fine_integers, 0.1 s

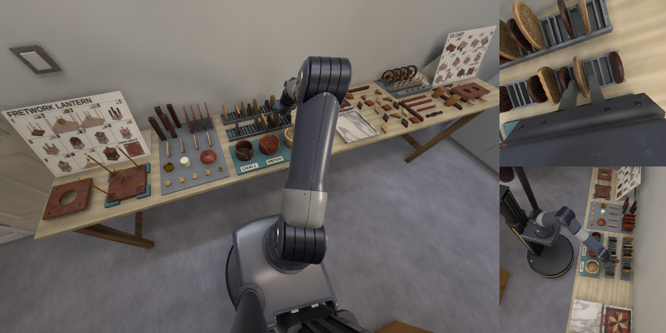R 672 -153 889, 40 5 -91, 12 -99 0, 24. Base. Head -12 57. Camera 10 139 1486, 53 -11 -84, -20 -98 0
67163,-15343,88939,-30429,-1763,-6443,2400,0,0,0,-2024,10007

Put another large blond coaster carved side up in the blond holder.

67354,-15357,88550,-30432,-1761,-6461,2400,15,3,2,-2028,10006
